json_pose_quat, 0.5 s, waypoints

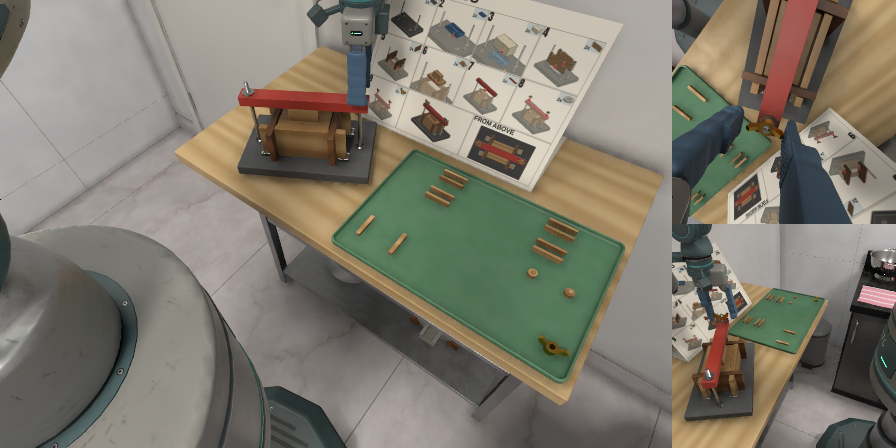R 655 -32 966, 0 0 -100, 96 28 0, 50. Camera 47 -293 1412, 53 29 -80, 43 -90 -5
{"arm": {"position": [0.655, -0.032, 0.966], "rotation": [0.001, -0.598, -0.801, 0.000], "gripper": 0.050}}

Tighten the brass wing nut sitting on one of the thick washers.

{"arm": {"position": [0.653, -0.023, 0.967], "rotation": [0.002, -0.414, -0.910, 0.000]}}
